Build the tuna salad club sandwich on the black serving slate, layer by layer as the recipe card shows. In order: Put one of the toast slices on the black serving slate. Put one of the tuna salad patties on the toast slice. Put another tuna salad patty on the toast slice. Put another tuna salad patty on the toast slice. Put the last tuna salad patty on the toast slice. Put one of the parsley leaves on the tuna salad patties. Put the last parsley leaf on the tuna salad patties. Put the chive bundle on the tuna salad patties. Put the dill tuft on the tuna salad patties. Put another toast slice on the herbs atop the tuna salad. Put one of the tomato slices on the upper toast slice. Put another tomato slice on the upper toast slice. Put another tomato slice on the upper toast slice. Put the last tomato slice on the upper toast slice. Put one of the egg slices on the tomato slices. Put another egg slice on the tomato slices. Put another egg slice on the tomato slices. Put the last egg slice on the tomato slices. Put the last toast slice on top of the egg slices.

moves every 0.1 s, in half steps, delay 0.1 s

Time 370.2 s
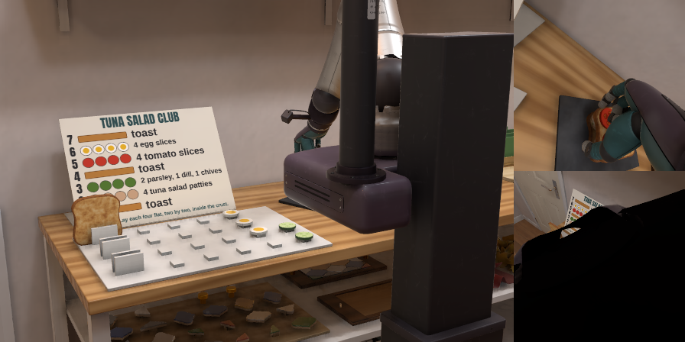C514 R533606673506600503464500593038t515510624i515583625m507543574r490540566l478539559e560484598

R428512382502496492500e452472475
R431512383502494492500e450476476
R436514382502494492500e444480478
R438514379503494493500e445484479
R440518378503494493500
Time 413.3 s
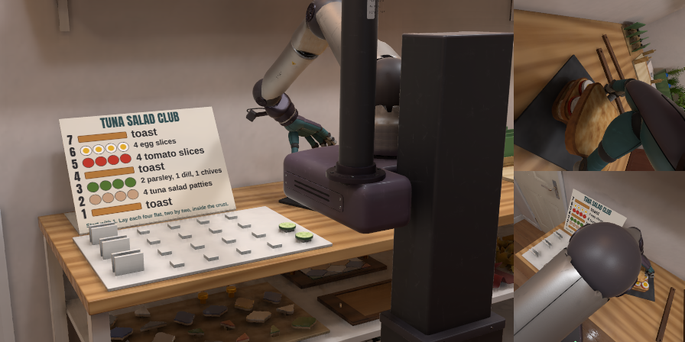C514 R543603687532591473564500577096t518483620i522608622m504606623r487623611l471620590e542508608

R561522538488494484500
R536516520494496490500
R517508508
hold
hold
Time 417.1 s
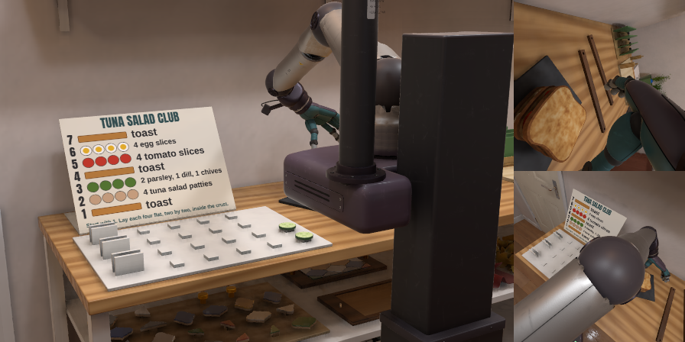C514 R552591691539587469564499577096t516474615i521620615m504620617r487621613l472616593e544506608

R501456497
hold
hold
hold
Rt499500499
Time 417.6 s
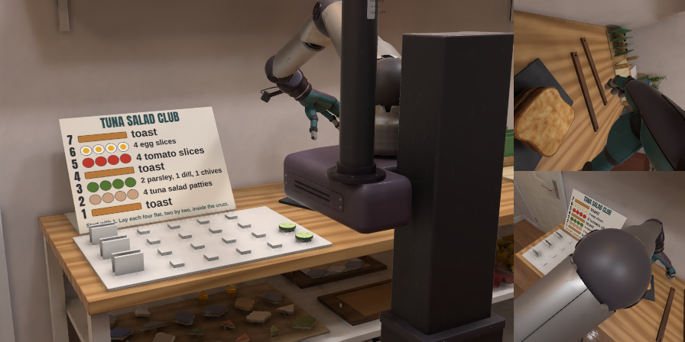C514 R552585691539586468564500577096t516474615i521620615m504620617r487621613l472616593e544504608

hold
hold
Rt500499500
hold
hold
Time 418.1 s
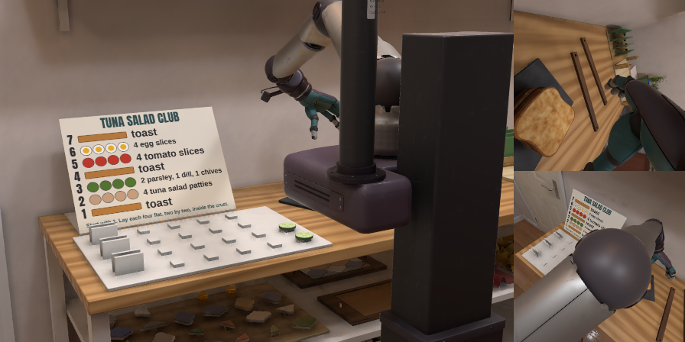C514 R552585691539586468564500577096t515474615i521620615m504620617r487621613l472616593e544504608

hold
hold
hold
hold
hold
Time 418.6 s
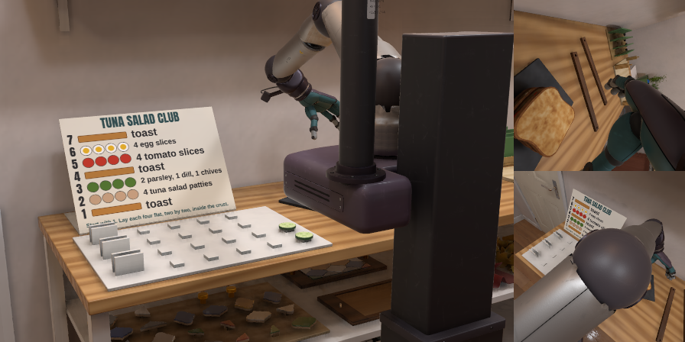C514 R552585691539586468564500577096t515474615i521620615m504620617r487621613l472616593e544504608

done
